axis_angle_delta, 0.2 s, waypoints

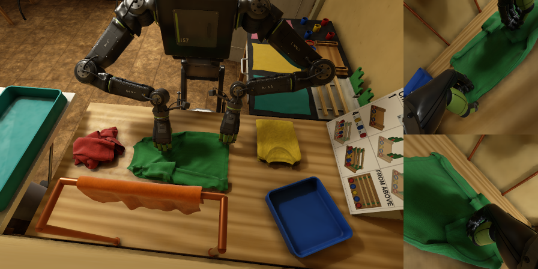R 422 -91 20, 0 -1 -100, 99 14 0, 0, tips 15 44 121, 21 58 124, 4 58 124, -13 59 122, -28 61 109. L 352 150 22, 0 0 -100, -98 18 0, 32, tips 15 -24 124, 21 -70 125, 4 -70 125, -13 -71 121, -28 -73 109. Base. Camera 830 92 812, -51 -5 -86, -10 100 0

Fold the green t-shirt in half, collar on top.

right gripper: 1.3; thumb: 0.0 -1.2 0.3; index: 0.1 0.3 0.1; middle: 0.0 0.3 0.1; ring: 0.0 0.3 0.0; little: 0.0 0.3 0.0
left position: 0.0 0.0 -0.3; gripper: 3.2; thumb: 0.0 0.1 -0.1; index: 0.0 0.0 0.0; middle: 0.0 0.0 0.0; ring: 0.0 0.0 0.0; little: 0.0 -0.1 0.0
base: 0.0 0.0 0.0
